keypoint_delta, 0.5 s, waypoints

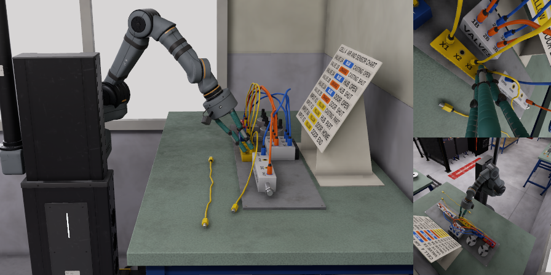R 132 526 1624, 54 84 -4, 84 -54 1, 19. Base. Camera 1444, 0 29 96, 100 1 0

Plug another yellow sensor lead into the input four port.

R502497501510492500480513500
